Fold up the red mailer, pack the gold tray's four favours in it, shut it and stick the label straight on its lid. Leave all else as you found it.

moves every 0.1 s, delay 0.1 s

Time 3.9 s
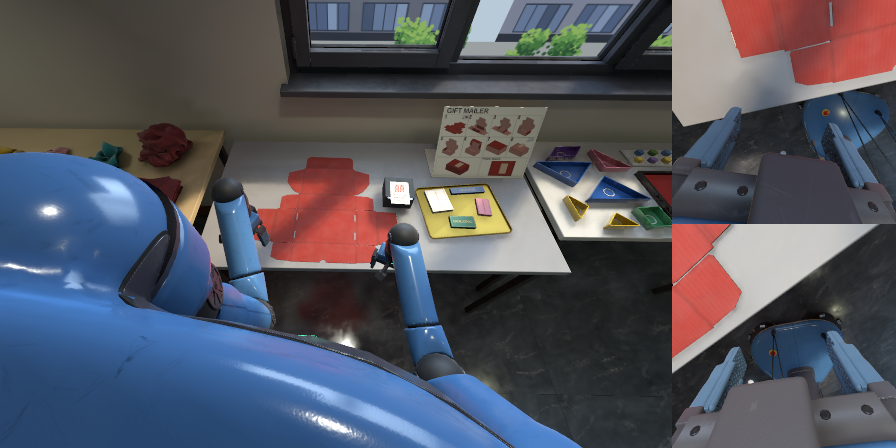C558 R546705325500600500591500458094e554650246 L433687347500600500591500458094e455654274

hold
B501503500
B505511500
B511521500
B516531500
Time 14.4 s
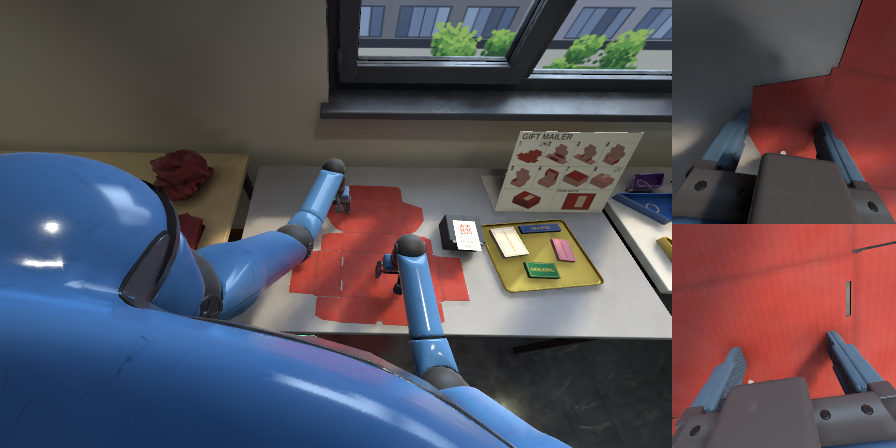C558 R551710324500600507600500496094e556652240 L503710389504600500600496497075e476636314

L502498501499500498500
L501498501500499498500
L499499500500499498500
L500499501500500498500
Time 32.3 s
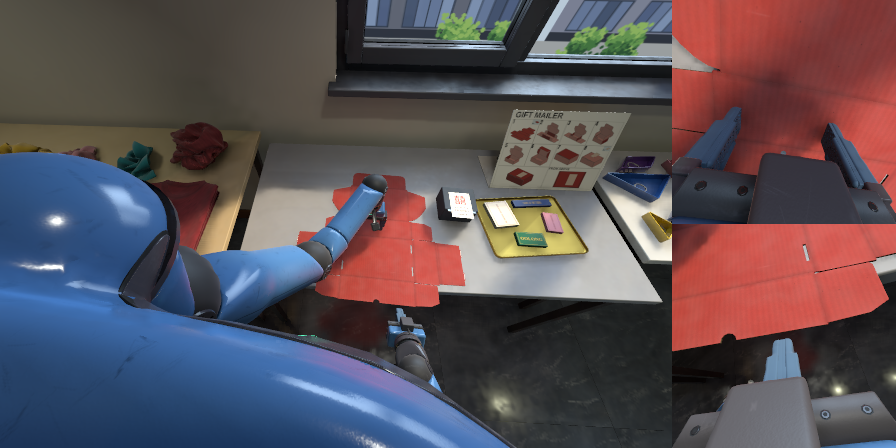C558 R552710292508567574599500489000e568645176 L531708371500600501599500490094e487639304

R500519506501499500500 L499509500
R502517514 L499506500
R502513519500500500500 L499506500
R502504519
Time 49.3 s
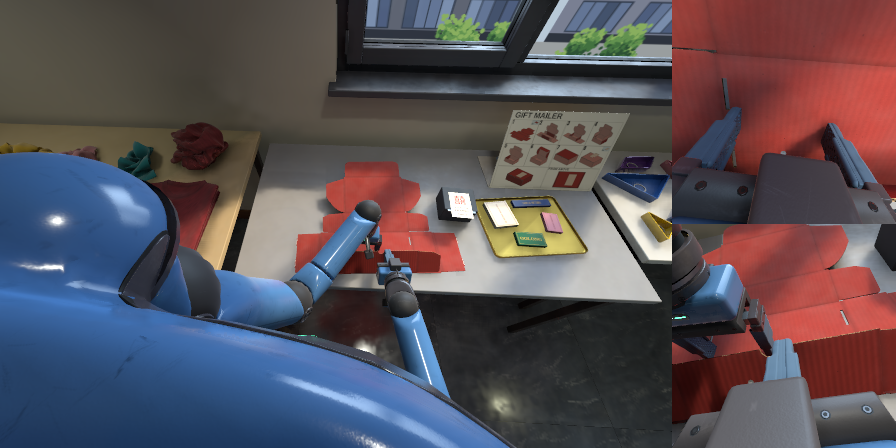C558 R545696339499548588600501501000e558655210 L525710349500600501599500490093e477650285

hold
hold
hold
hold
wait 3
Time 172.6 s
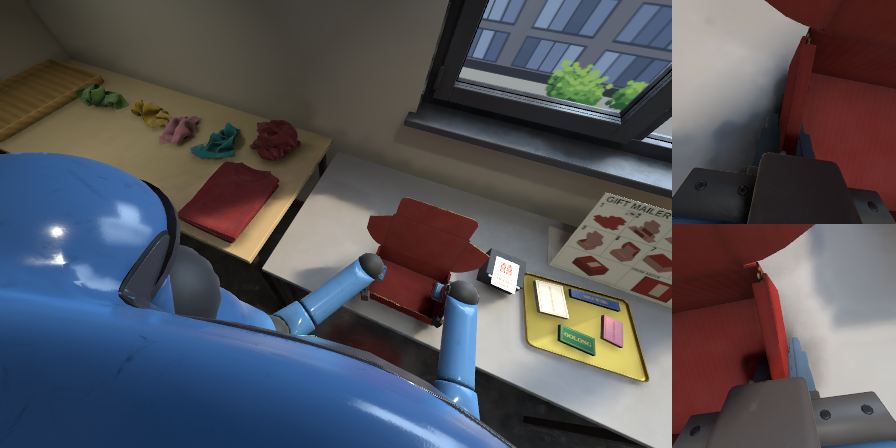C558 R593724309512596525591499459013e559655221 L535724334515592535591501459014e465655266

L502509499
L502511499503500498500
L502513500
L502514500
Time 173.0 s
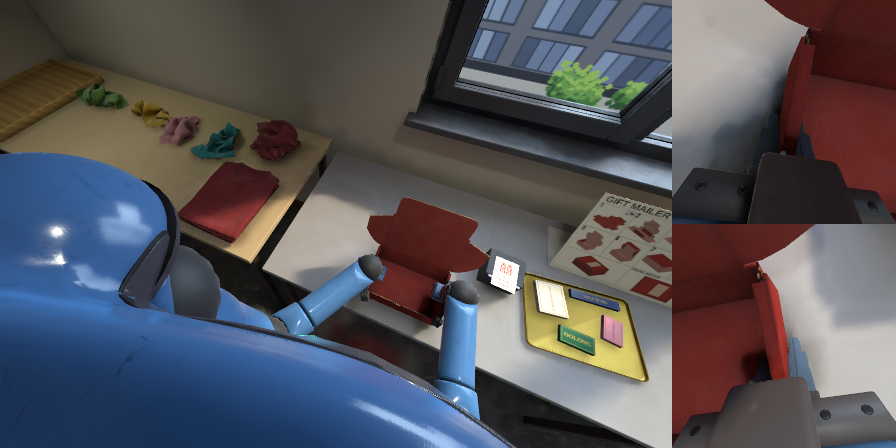C558 R593724310512596525591499459013e560655221 L536724335516592536591500459014e465655266

hold
L502514500
hold
hold
L502514500502501499516
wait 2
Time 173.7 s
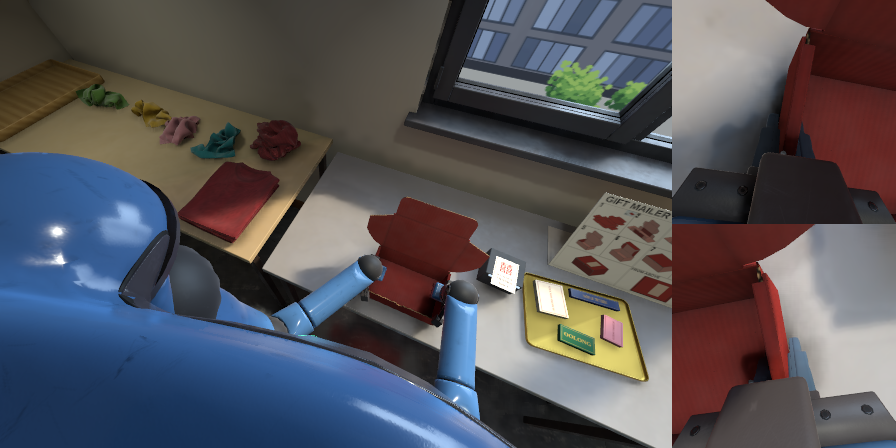C558 R593724310512596525591499459013e560655222 L536724335517592537591500459014e465655266

hold
hold
L501514501503499500500
L500511501
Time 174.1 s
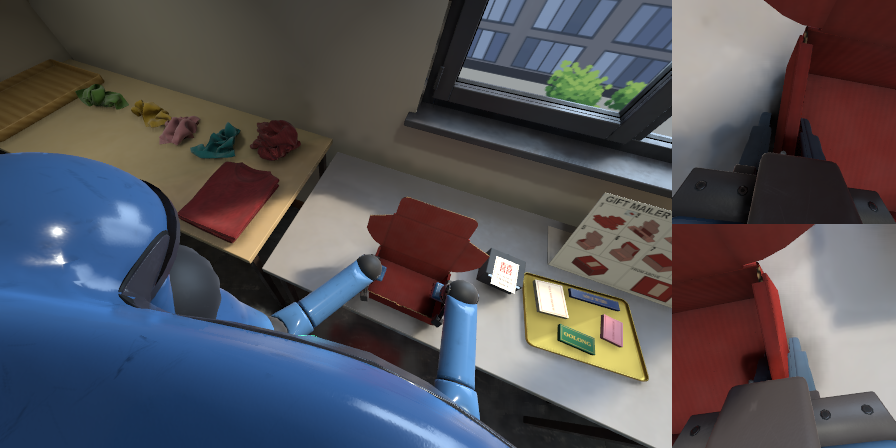C558 R593724310512596525591499459013e560655222 L536724335518592535591499458030e465655266

L500505500502499501500
L500501500500499502500
L501498500499499502500
L501497501498499501500
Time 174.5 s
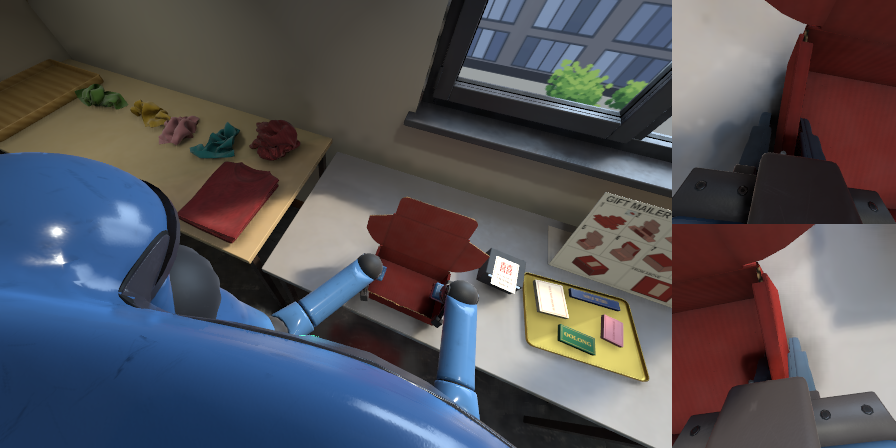C558 R592724309512596525591499459013e559655220 L535723334516593533591500458030e465655265

L500497501497500502500
L501499501497500502500
hold
hold
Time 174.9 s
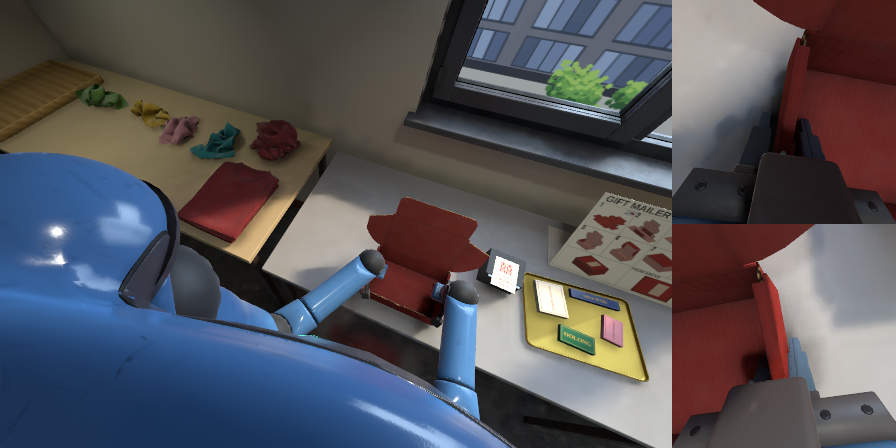C558 R592724309512596525591499459013e559655221 L535722334513595530591500458030e466655267

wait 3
L500502502
hold
L500502502
hold
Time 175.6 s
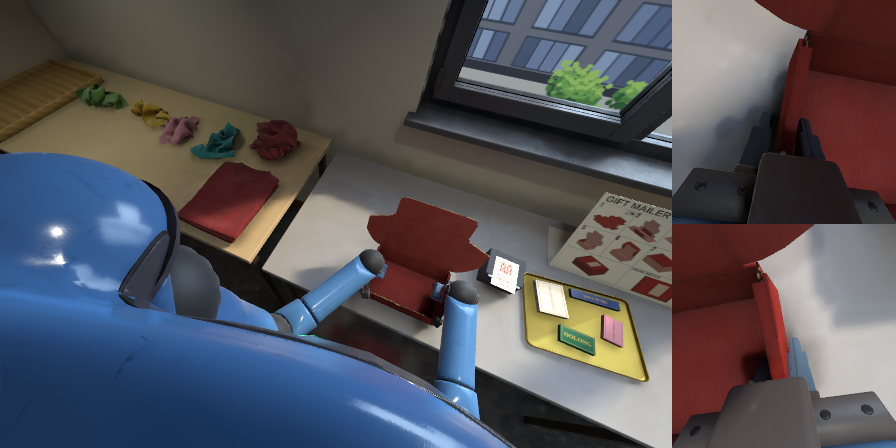C558 R592724309512596525591499459013e559655221 L535722334513595530591500458030e466655267

hold
L500492498
L498482495
L497478494
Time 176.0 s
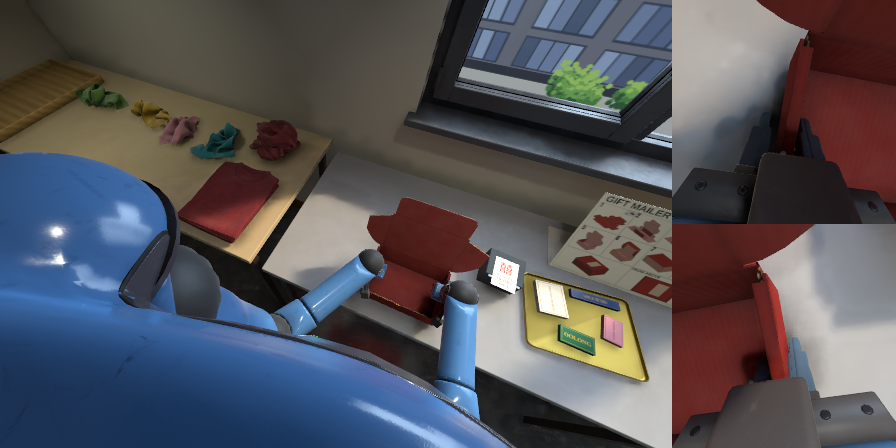C558 R592724309512596525591499459013e559655221 L534721333513595530591500458030e466655266

L497479495499499500500
L499477498498497499500
L499476499497495498500
L498477500496493496500
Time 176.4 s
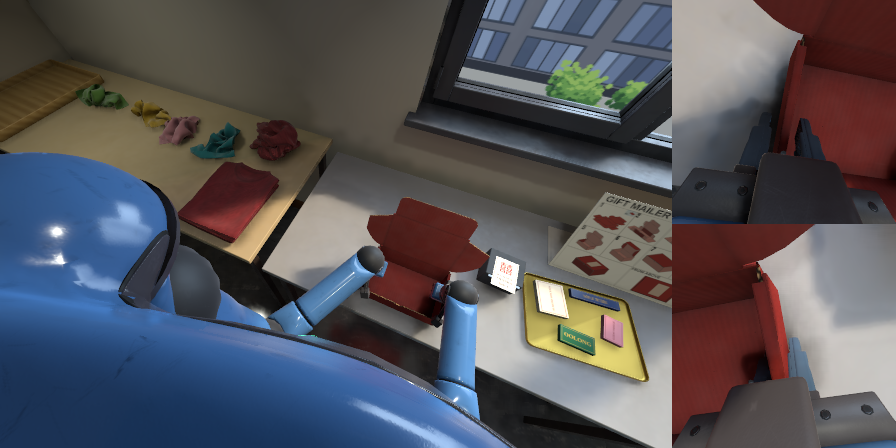C558 R592724310512596525591499459013e559655221 L533710331514595529592499460030e463655264

L498479500495492496500
L499481501494492495500
L501483503493491494500
L500486505492490494500
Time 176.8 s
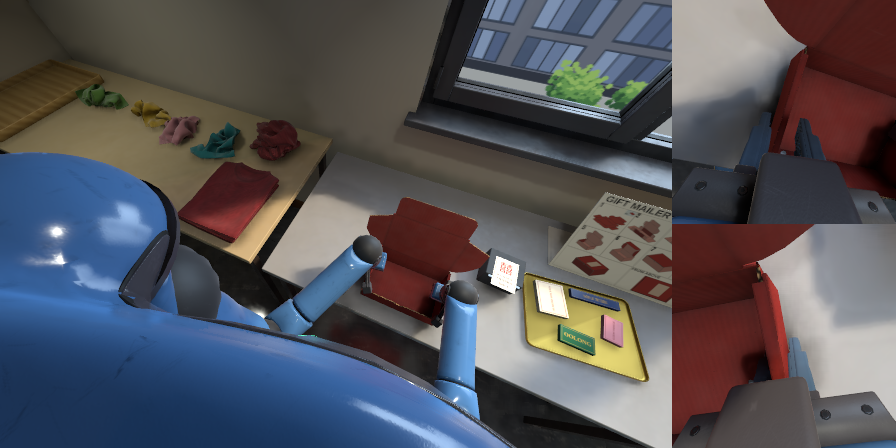C558 R592724310512596525591499459013e559655221 L532699330518596523596488473030e463655264

L501487506492490493500
L501487507491490492500
L502487507491490492500
L502488507491490492500
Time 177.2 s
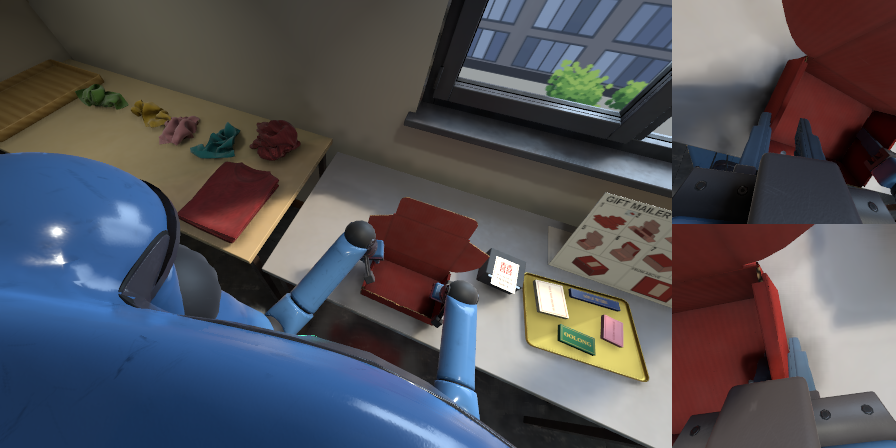C558 R592724309512596525591499459013e559655221 L531692332527595514596474491030e464655267

L501489508490489492500
L501489509490489492500
L502488509490490492500
L502488508490491493500
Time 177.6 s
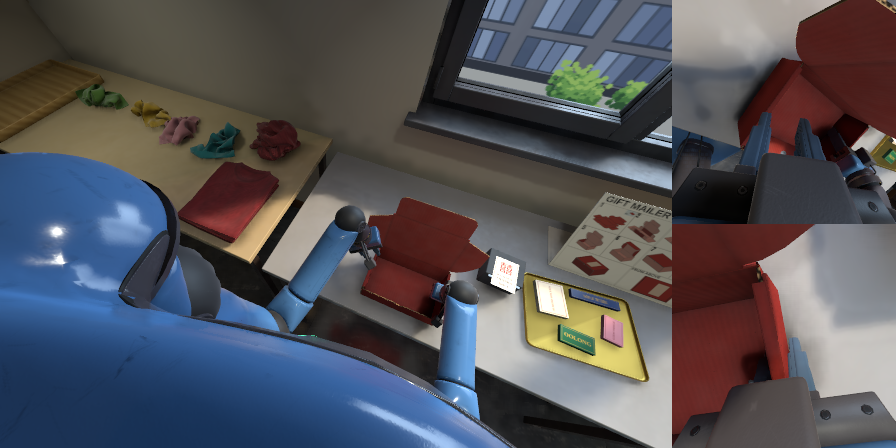C558 R592724309512596525591499459013e559655221 L532687335537593506592462511030e466654270

L502488508489491493500
L502487509489492493500
L502487509489492494500
L502488509488492493500
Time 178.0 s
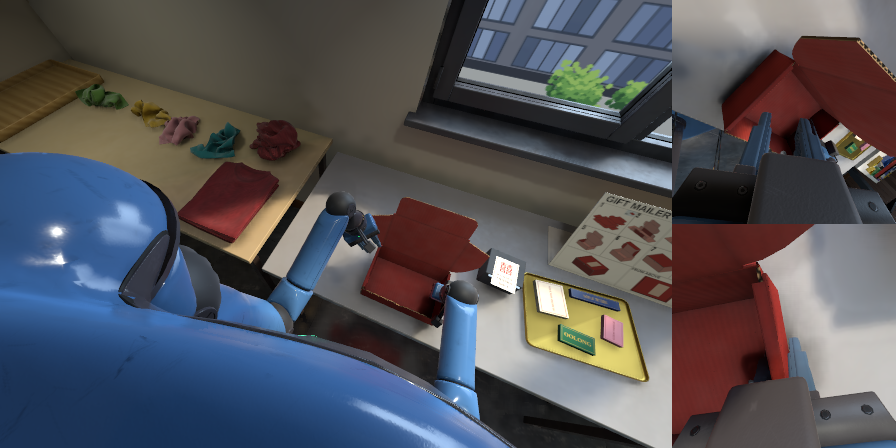C558 R592724309512596525591499459013e559655221 L532681338546589498586456527030e467654274

L503489509487493493500
L503488510487493493500
L503488510487493493500
L504489511486493493500
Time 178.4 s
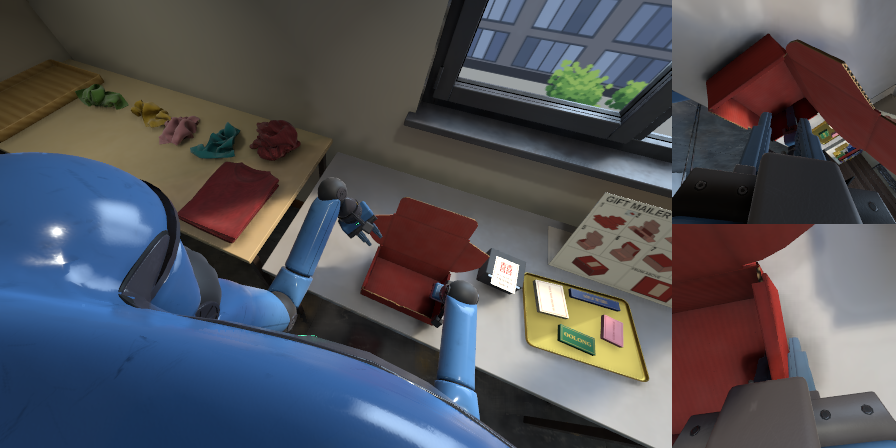C558 R592724309512596525591499459013e559655221 L532675342558581486575454547030e468652281

L504489511486493493500
L504489511486493494500
L505489511486493495500
L505489511486494495500
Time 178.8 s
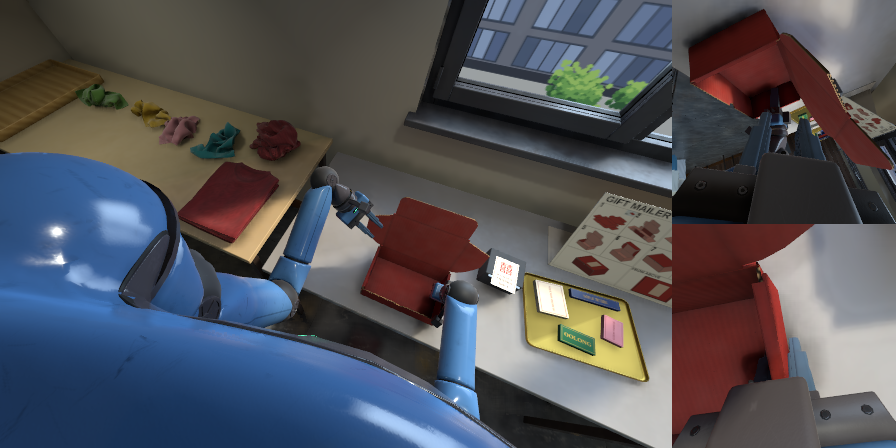C558 R592724309512596525591499459013e559655221 L533670345566571478566458562030e469651286

L505489511486494496500
L505489511486494497500
L505489511486494498500
L506490511487494499500
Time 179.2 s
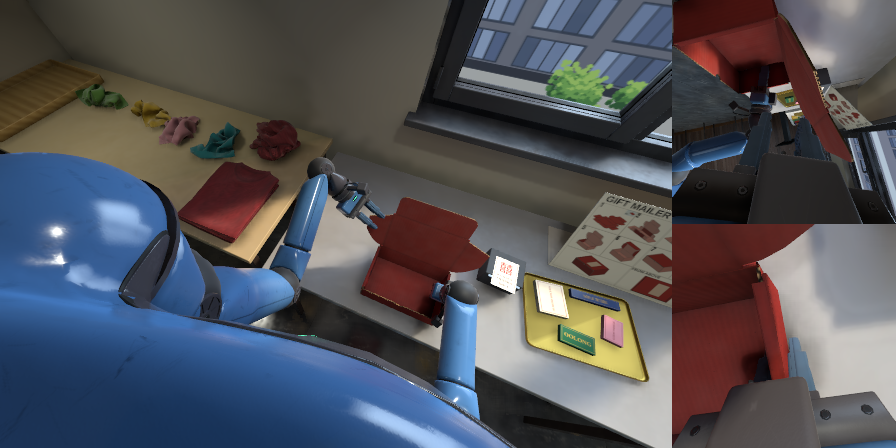C558 R592724309512596525591499459013e559655221 L535665349573561470557469576030e470649293

L508490512487495500500
L508490512486495500500
L508490511486495500500
L509491511487495500500
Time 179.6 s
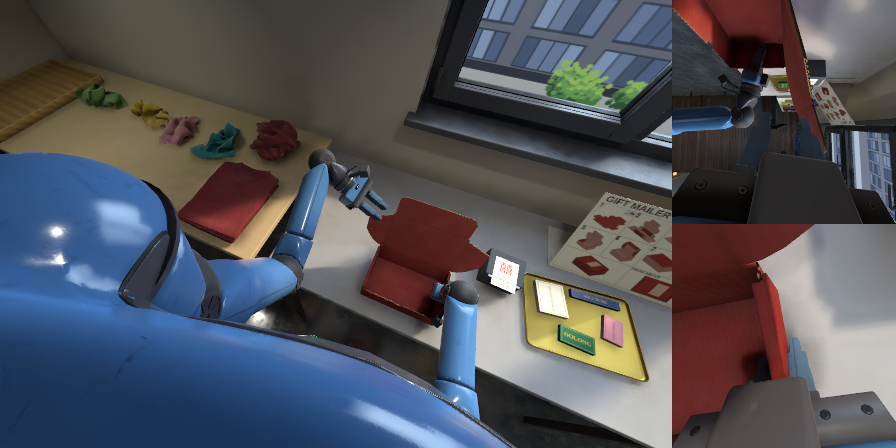C558 R592724309512596525591499459013e559655221 L538659354577553464549488586030e471645302

L509492512487496501500
L509494511488496501500
L510496510489496501500
L512498510489497502500
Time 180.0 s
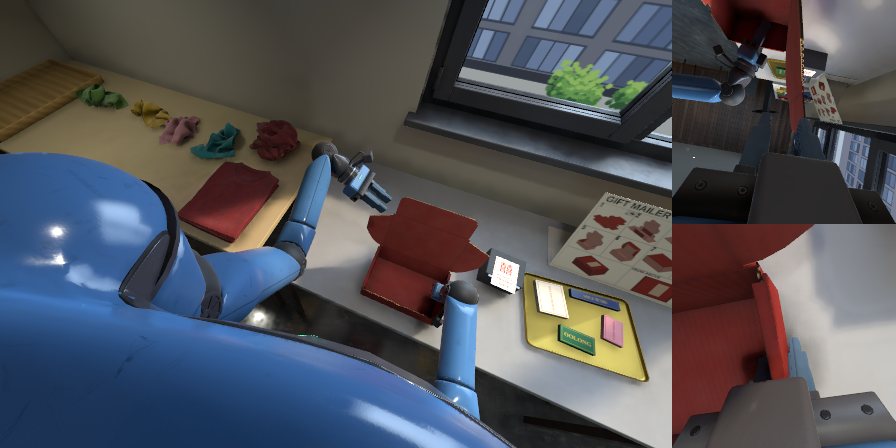C558 R592724309512596525591499459013e559655221 L541655358579547460544503590030e473642306

L514501509489498503500
L519503507490499504500
L523504504492500504500
L516503502495500503500
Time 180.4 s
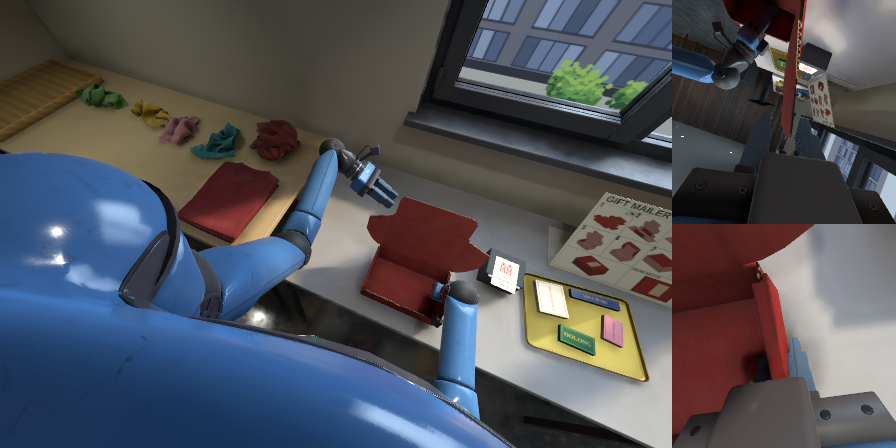C558 R592724309512596525591499459013e559655221 L548655361578542454541521589030e478636314

hold
hold
L501502502
L502502502
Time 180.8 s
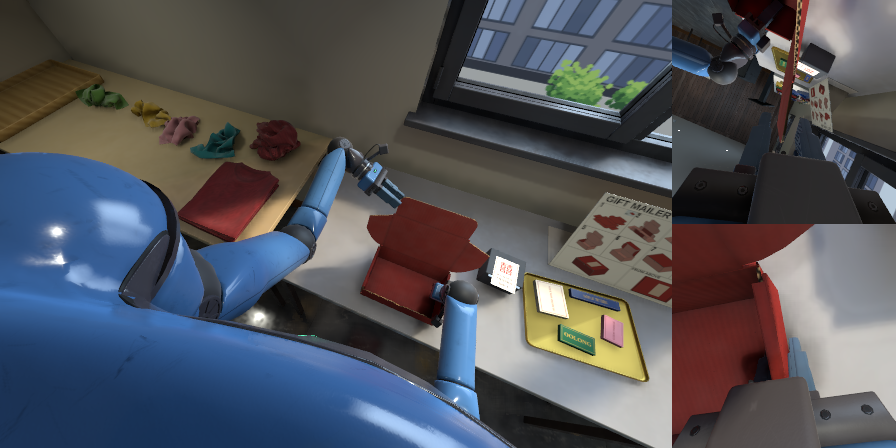C558 R592724310512596525591499459013e559655221 L550655361577543453540525588030e479636314

L505503501
L509505499499500500492
L510506499
L510506499499500501482
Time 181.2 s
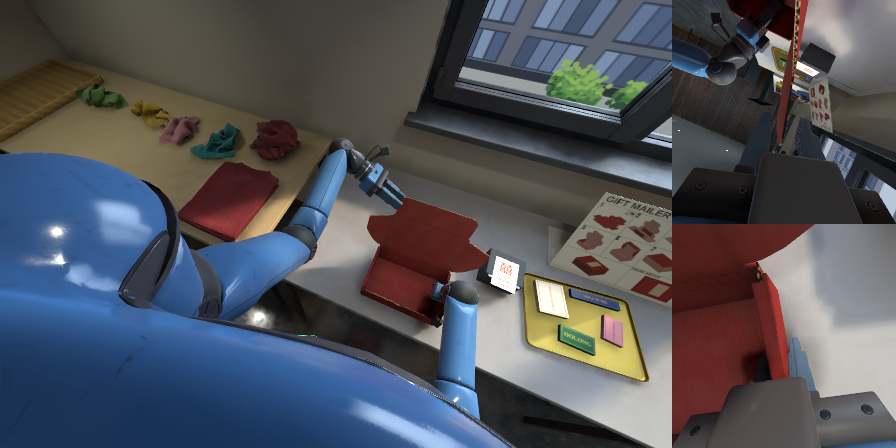C558 R592724309512596525591499459013e559655221 L553657360577542453540525588030e480636314

L511506498
L510506499
L506504500
hold
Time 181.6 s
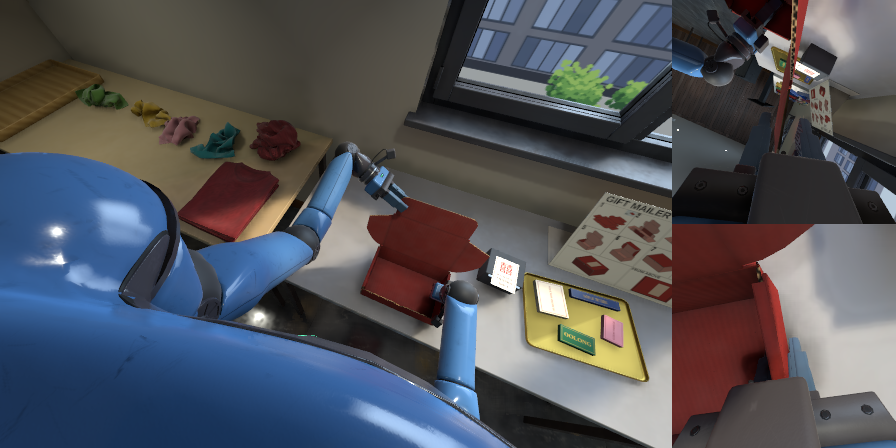C558 R592724309512596525591499459013e559655221 L556659359577542452540526588030e481635314

hold
L501502502499500500488
hold
hold
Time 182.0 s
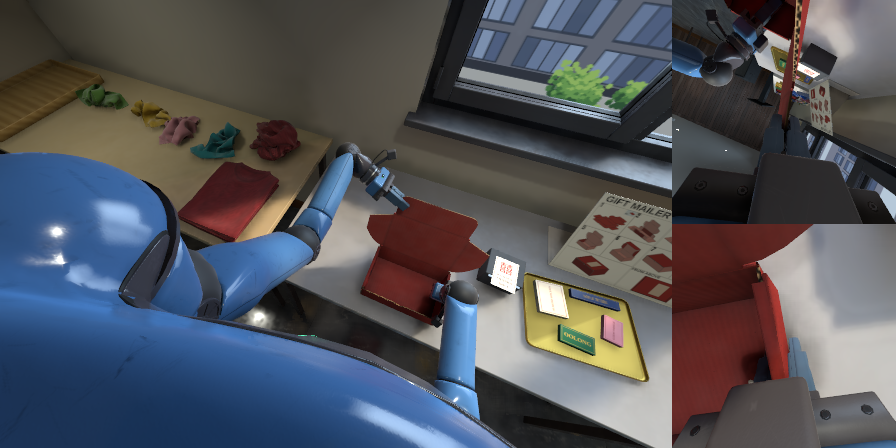C558 R592724310512596525591499459013e559655221 L556659359577542452540526588006e481635314

hold
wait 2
L501501500504500499500
L500501499508500497500
L500501498510500496500
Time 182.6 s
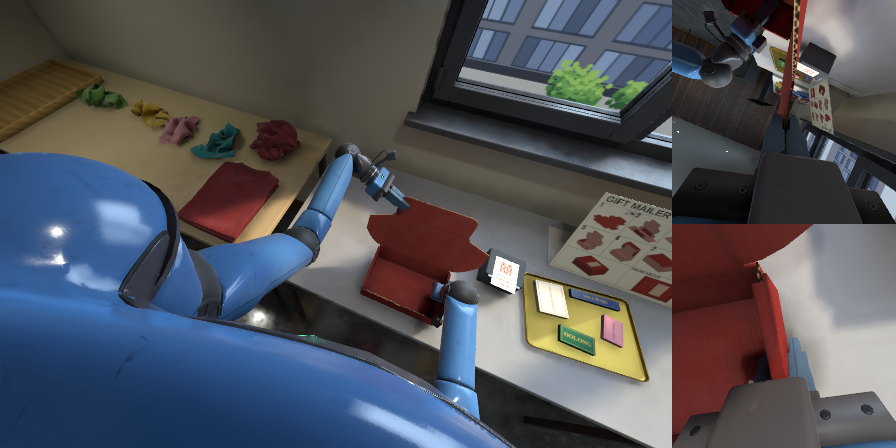C558 R592724309512596525591499459013e559655221 L556659359578543454540522589006e481636313

L500501498510500495500
L500501498510500495500
L500502498511500495500
L500502498512500494500
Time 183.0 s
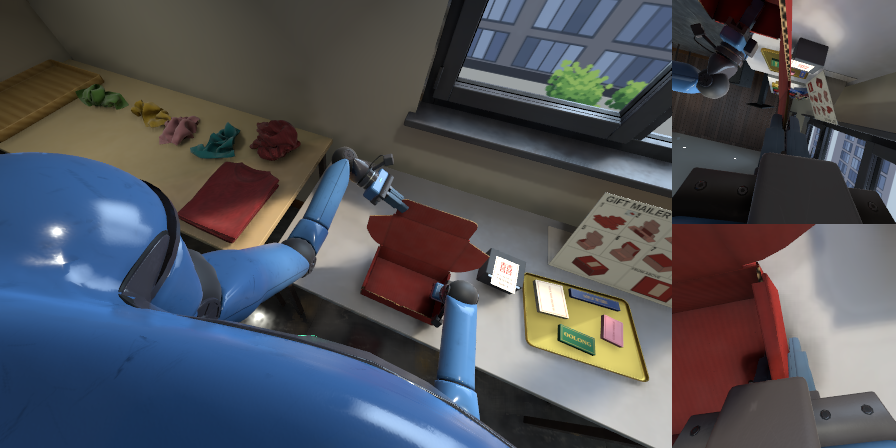C558 R592724310512596525591499459013e559655221 L555658357581544461541505591006e479640308

L500502497512500494500
L500503497513500494500
L501503498513500494500
L501504498513500494500
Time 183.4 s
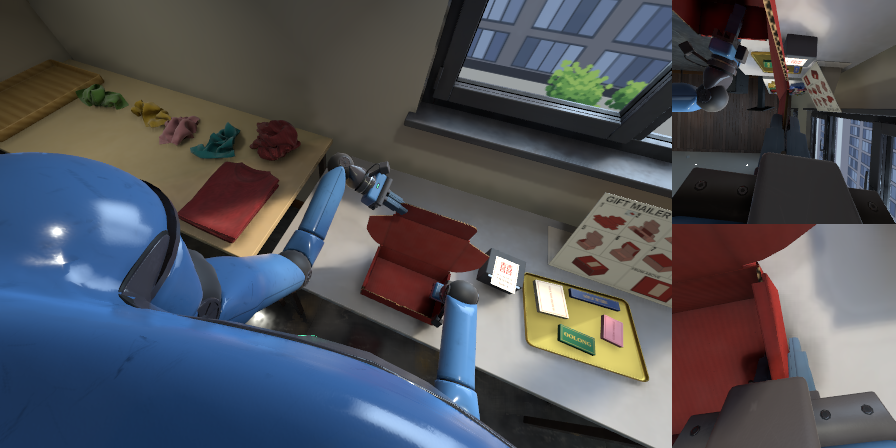C558 R592724310512596525591499459013e559655221 L555658355584544468541485590006e476644302

L500504498514500493500
L500505498514500493500
L500505498514500493500
L500505498514499493500
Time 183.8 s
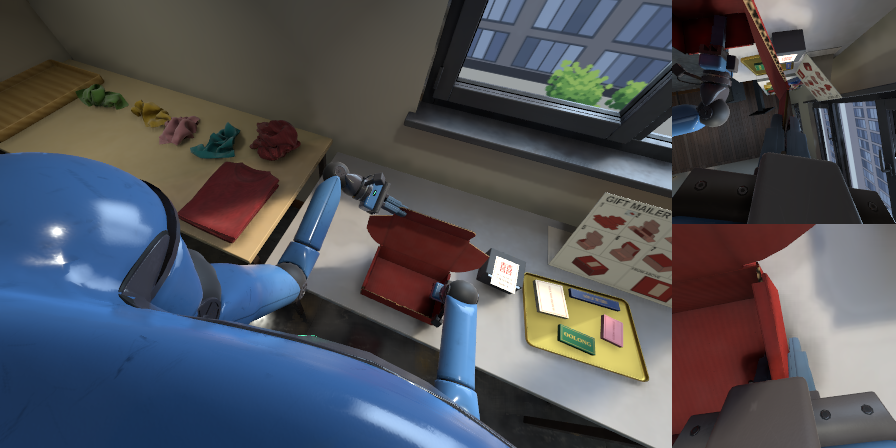C558 R592724310512596525591499459013e559655221 L554658353589541478539460583006e473648293

L500506498514499493500
L500506498514500493500
L500507498515500494500
L500507498515500494500
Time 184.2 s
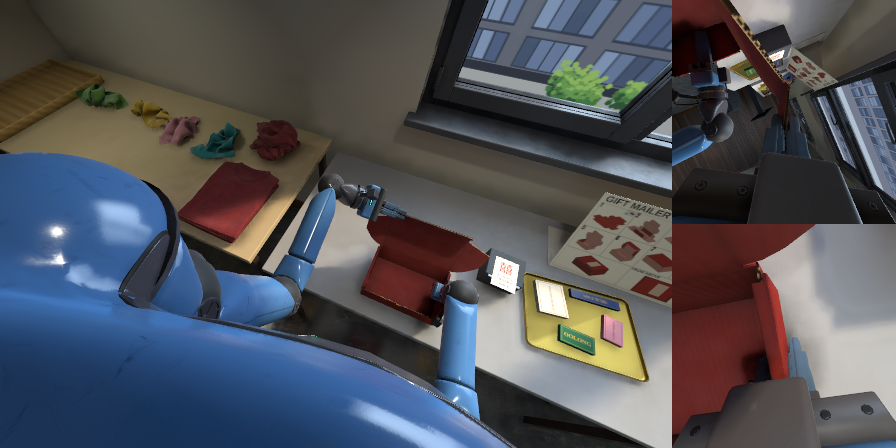C558 R592724310512596525591499459013e559655221 L553659351592536486534442574006e470651288

L500507498514500494500
L501508499514500494500
L501509499514500494500
L501509499514500493500
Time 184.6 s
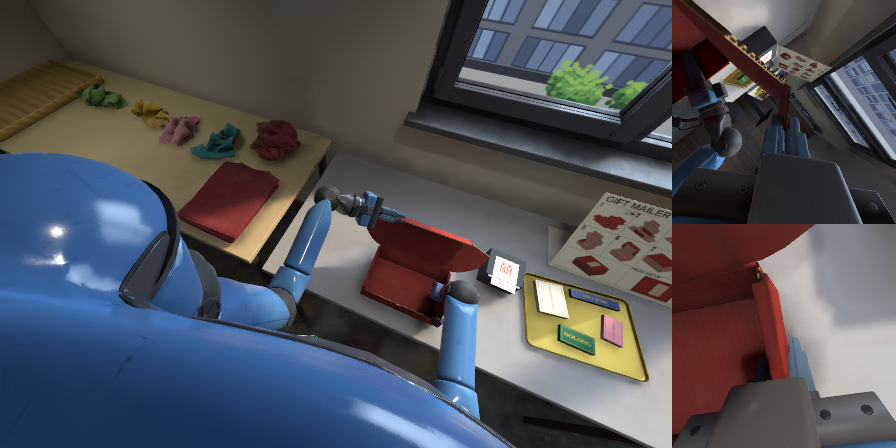C558 R592724310512596525591499459013e559655221 L552661349596528494526422557006e467653280

L501508499514500493500
L501508500514500494500
L501508500514500495500
L501507500513500494500
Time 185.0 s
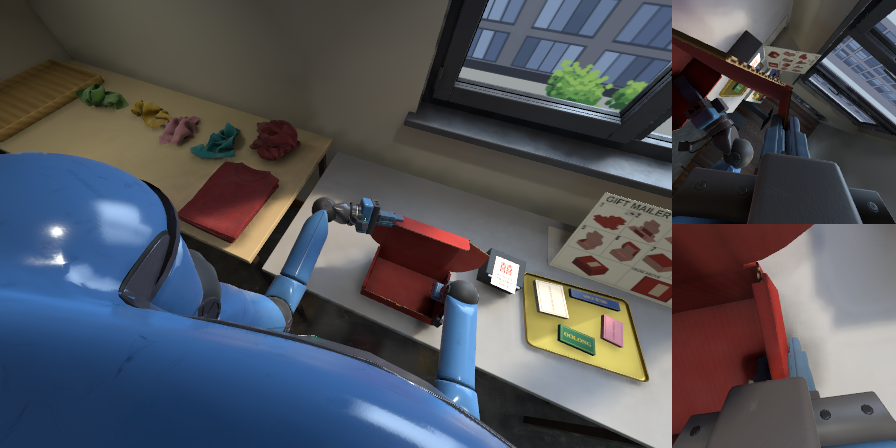C558 R592724310512596525591499459013e559655221 L552663349598520498519411541006e466654276

L501507500513500494500
L501508500513500494500
L501508500513500494500
L501508501512500495500
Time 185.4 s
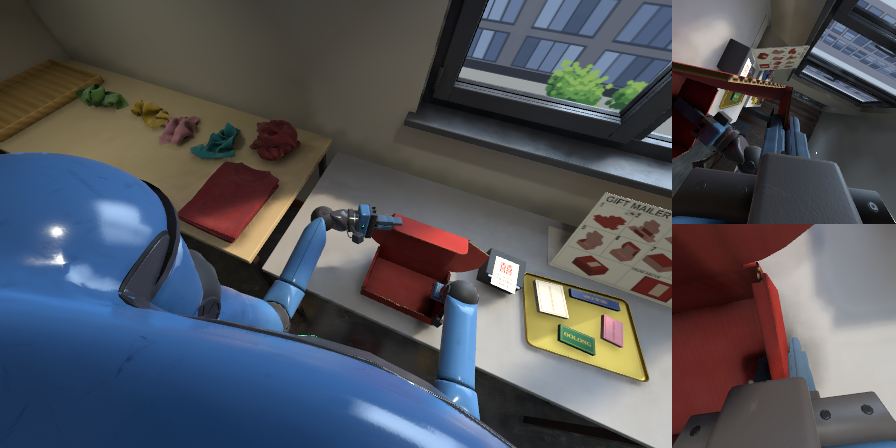C558 R592724310512596525591499459013e559655221 L551666348600509501509402519006e464654273

L501507502512500495500
L501507502512500495500
L501507502511500495500
L501506502511500495500
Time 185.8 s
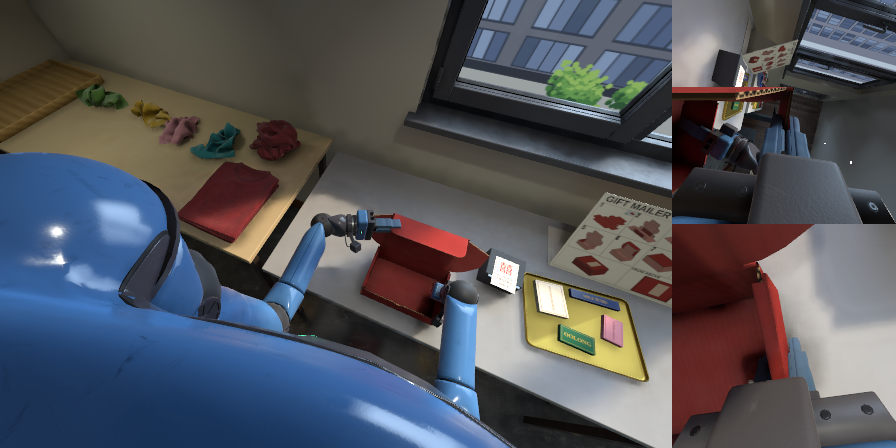C558 R592724310512596525591499459013e559655221 L551668347600501502501400502006e464654273

L501506502510500495500
L501506502510500496500
L501506503508500497500
L501503503501500500500
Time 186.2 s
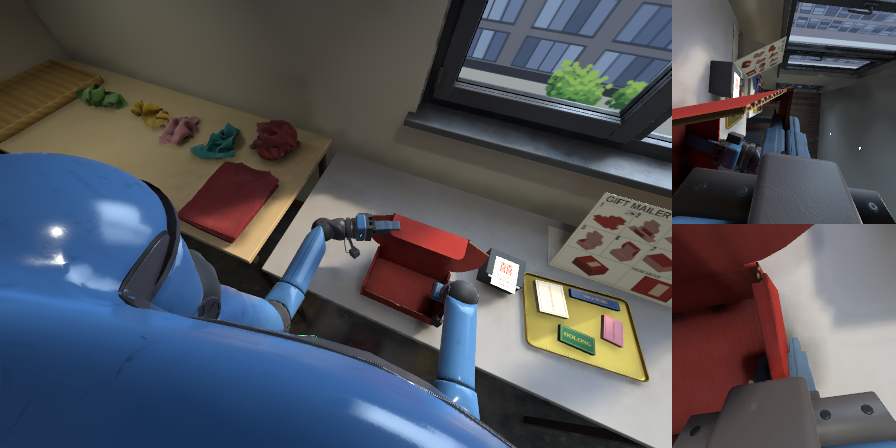C558 R592724310512596525591499459013e559655221 L551669347600494502495401488006e465654274

L501500503493500503500
L501498503490500505500
L501497502489500506500
L501497502487500506500
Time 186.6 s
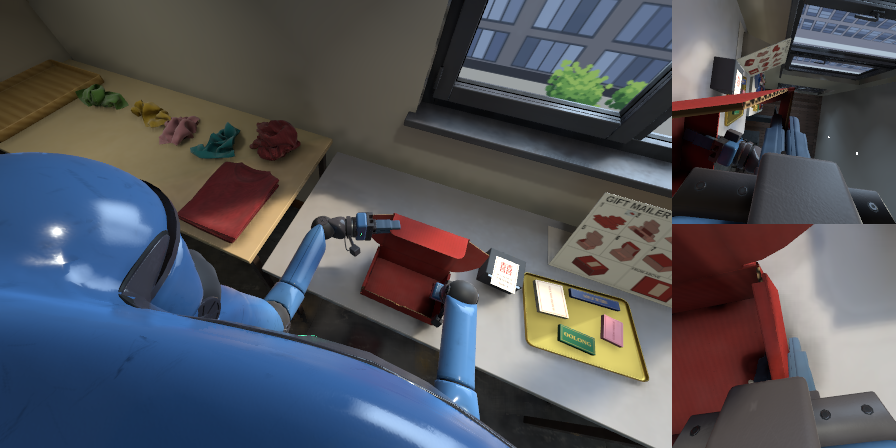C558 R592724310512596525591499459013e559655221 L551668348600501502501400500006e464654273

L501497502486499506500
L501496503486499506500
L502496503486500506500
L502496503486500506500
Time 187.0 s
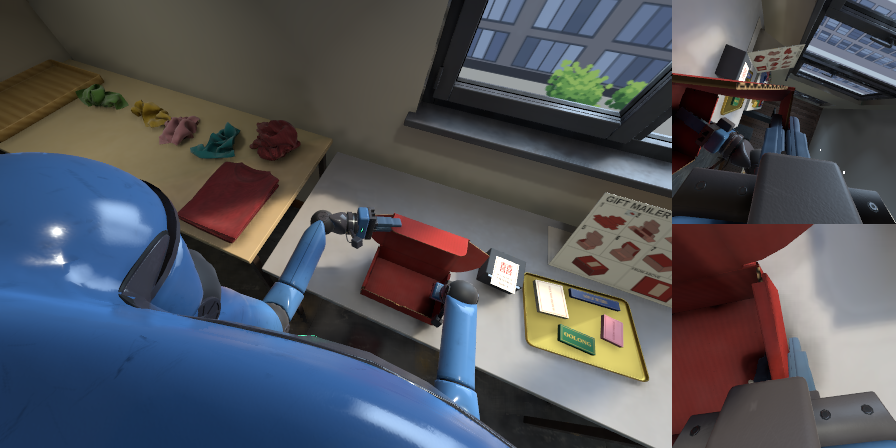C558 R592724310512596525591499459013e559655221 L551666348599510502510403521006e464654273

L502496503486500506500
L503496504486500507500
L503496504486501507500
L503497504486500506500
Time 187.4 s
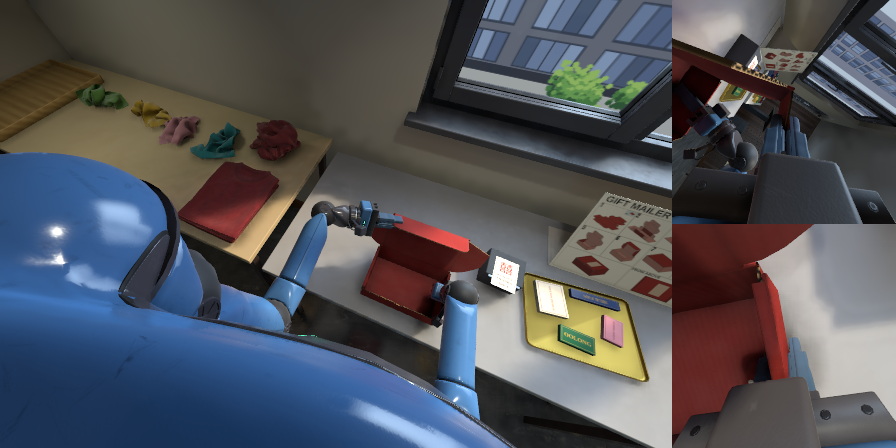C558 R592724310512596525591499459013e559655221 L552664349598520498519411542006e465654276

L503497504487500506500
L503497504488500506500
L503497504488500506500
L503498504489500505500
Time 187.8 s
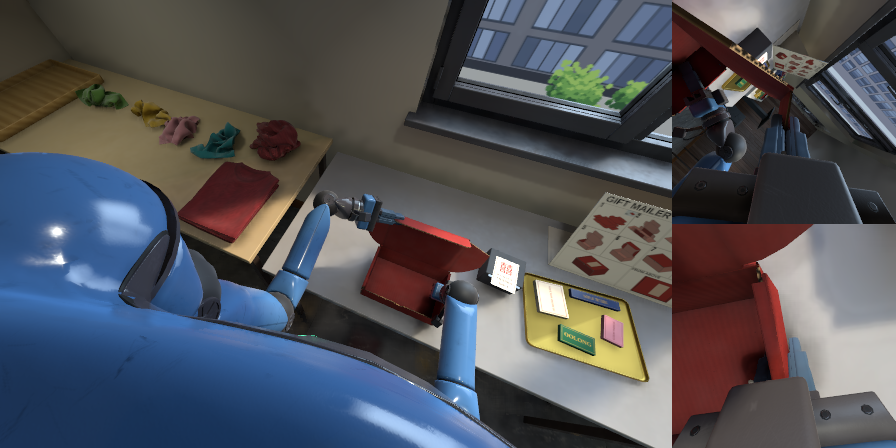C558 R592724309512596525591499459013e559655221 L552662349596528493527423558006e467653280

L503499504491500504528
L503500503494500503500
L502501502
hold
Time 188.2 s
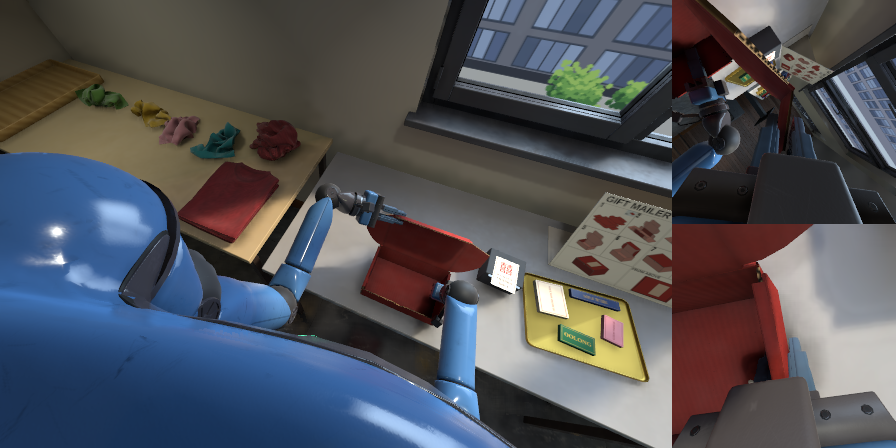C558 R592724309512596525591499459013e559655221 L553661350594532491530430565023e468652282

hold
hold
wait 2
R501510500499500500517 L491497503
R501509500 L480493504
